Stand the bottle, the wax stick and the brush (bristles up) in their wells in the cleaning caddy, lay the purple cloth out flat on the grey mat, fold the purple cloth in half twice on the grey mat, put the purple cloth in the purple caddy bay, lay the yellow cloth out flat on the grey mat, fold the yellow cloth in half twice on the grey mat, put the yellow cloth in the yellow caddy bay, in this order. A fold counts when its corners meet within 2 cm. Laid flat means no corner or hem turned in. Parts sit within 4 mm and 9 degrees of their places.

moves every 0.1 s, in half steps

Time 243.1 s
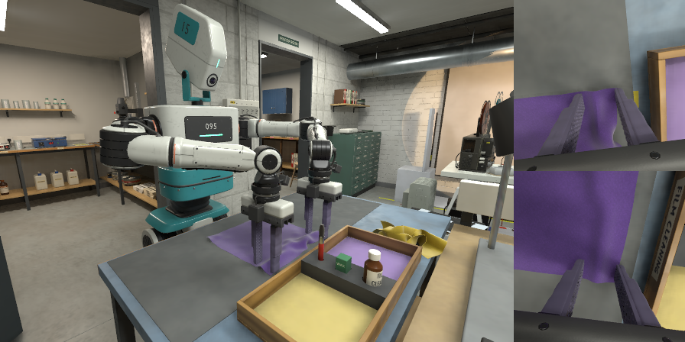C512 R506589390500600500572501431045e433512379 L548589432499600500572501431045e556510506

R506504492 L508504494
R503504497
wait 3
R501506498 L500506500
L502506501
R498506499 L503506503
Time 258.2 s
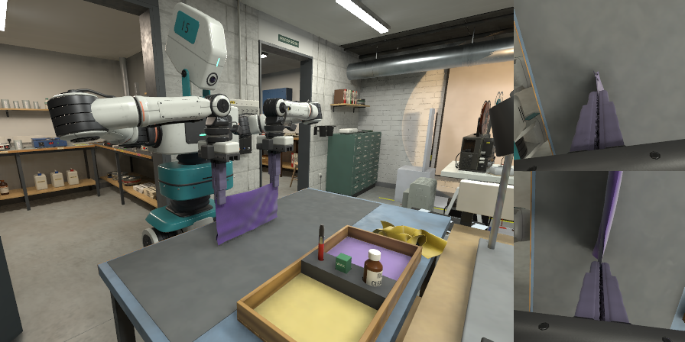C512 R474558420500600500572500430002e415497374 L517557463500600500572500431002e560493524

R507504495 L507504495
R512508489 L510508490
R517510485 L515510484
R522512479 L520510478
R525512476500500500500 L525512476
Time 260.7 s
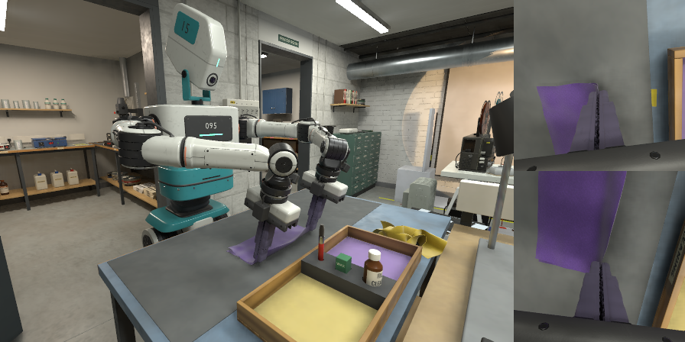C512 R502586394481597518569526433002e440513383 L544586436482597518570526433002e553511499

R505514497 L504514498
R503508497 L503506497
R501504498 L501502498
hold
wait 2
R501498498502500501540 L500500500502500501540
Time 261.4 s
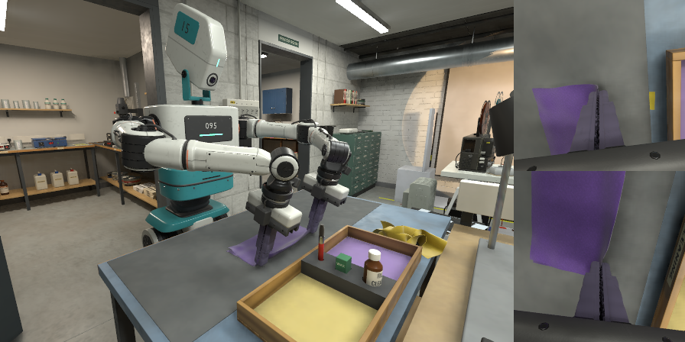C512 R503588393481597518569526433002e441514384 L545587436482597518570526433002e552512498

R503496497502500501540 L503498497500500500540
R507496495498500499540 L505498494498500499540
R509494492497500495540 L509496489495500496540
R514494486492500491540 L515494484491500492540
R518494481487500487528 L520494482487500487522
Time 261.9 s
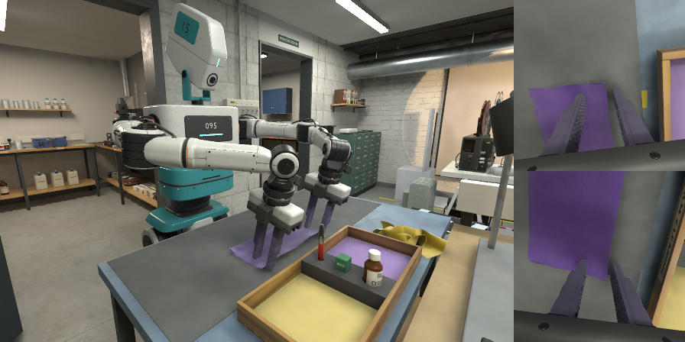C512 R504587391483597516570523432034e441513383 L546586434483597516570523433040e552512498

R517490483486502486500 L518490481486502486500
R513482487486506486500 L515482484486504486500
R507472495487510487500 L510472490487508487500
R500468500489510488500 L504466495489512488500
R497474503492508491500 L501470498492510491500
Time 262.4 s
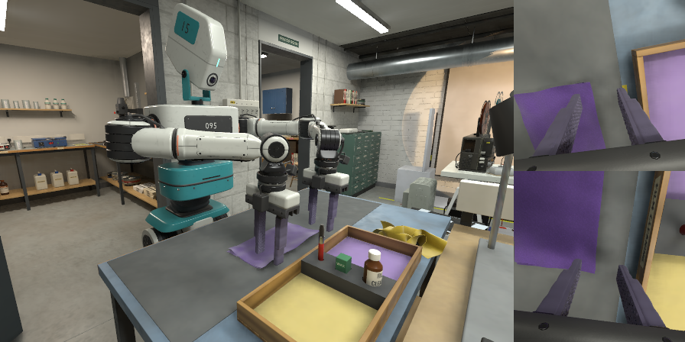C512 R508581388498600503568504426052e435509380 L550580430498600503568504427052e555507503

R497482503495506496500 L500482500495506496500
R499492502 L501492498
R500498500500500500500
L500500500500500500500
hold
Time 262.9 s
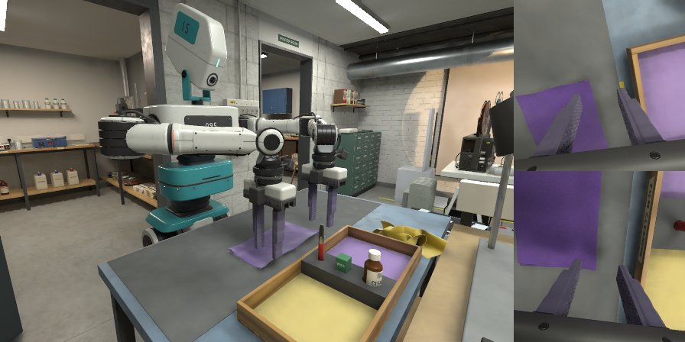C512 R507578389500600501566501425052e433508379 L550578430500600501566501425052e555506505

R499500502 L500500500
R499500504498504499500 L498500499500504500500
R498500509500508497500 L496500499500508500500
R495500516499514494500 L491498498500514500500e498492499
R490500522498520493500 L488498496500520500500
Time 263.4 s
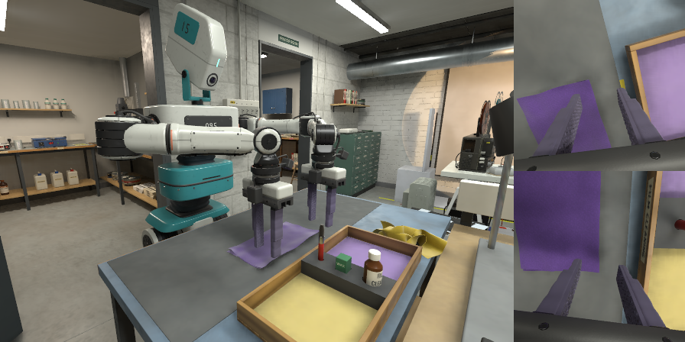C512 R507578391502600500561499421052e431508378 L550577430500600500561501421052e555505505

R486498530496526492500 L487498494500526500500
R485496534496532489500 L484496495500530500500
R485498534496532489500 L484498495500532500500
R483498533496532489500 L485498493500532500500
R485498534496532489500 L485498493500532500500
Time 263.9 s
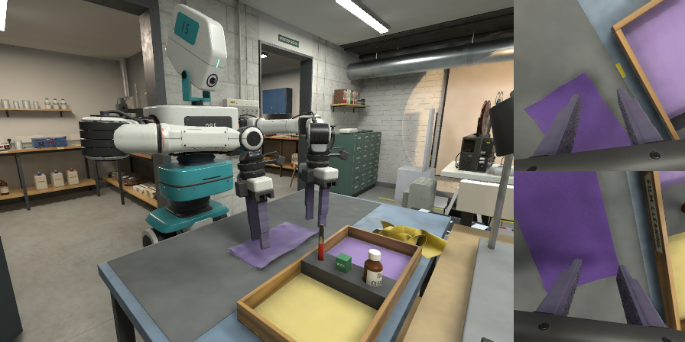C512 R503578400511599494535490407052e425507376 L545577428500600501537501407052e554505503

R485498534499532489500 L484496492500532500500
R485496534499532489500 L485496493500532500500
R484494536496532489500e500490500 L485496493500532500500
R484494536496532489500 L484498495500532500500
R485498534498532490500 L485498493500532500500
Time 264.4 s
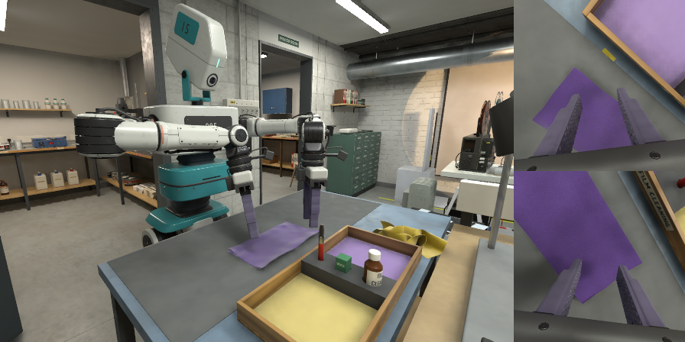C512 R498576409520597485504484401052e424506376 L541576426500600501506501400052e553505500

R489500532498532490500 L484498492500532500500e495494491
R493500531499532489500 L482500490500532500500
R500502531499532489500 L480502486500532500500
R508504532502530488500 L477506484500532500500
R516504531504530488500 L477508481500532500500
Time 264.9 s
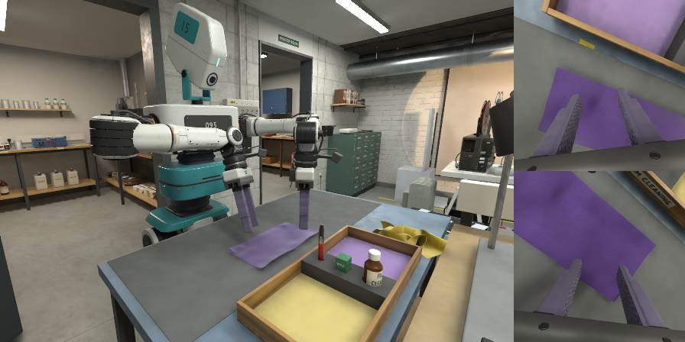C512 R498577418524594478473485405052e430508378 L535576423500600501475501403052e551505496

R523506529504532488500 L474508481500532500500
R524508527503532487500 L472508480499532502500
R523506529504530485500 L472510480499534502500
R521506528506530487500 L472510480500534500500
R523508526504530488500 L472510480500532500500
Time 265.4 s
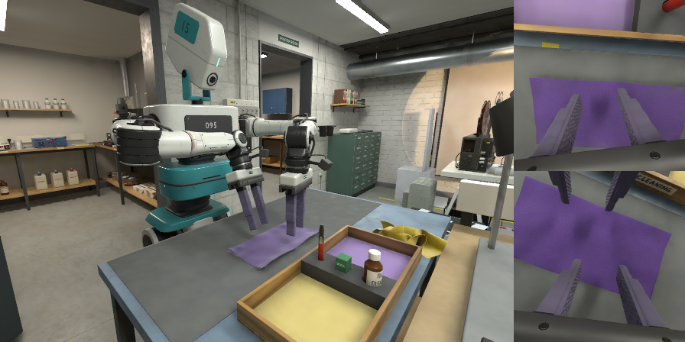C512 R504578426529592474444494417052e440512383 L528579417500600501445501416052e547507490

R519512521503526490500 L478512482500526500500e485500483
R515514517502520491500 L484516487500522500500
R510516510501512493500 L489518491500514500500
R503518505501506496500 L495520496500508500500
R503514503 L500514497
